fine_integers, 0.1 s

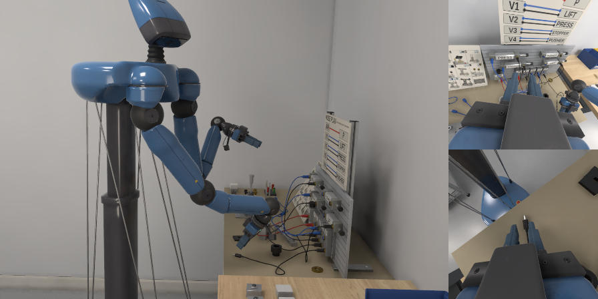R 369 138 64, -53 13 -84, 25 97 -1, 24. L 376 467 447, 92 -13 -37, -14 -99 0, 24. Base. Camera 651 -1666 785, -20 97 -17, 98 21 3
36913,13788,6367,-3260,-25462,-895,2356,37631,46717,44689,25363,-1829,17146,2354,0,0,0

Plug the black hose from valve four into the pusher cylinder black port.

36682,14050,5538,-3594,-25422,-992,2356,37627,46751,44679,25362,-1826,17144,2354,15,-5,-2
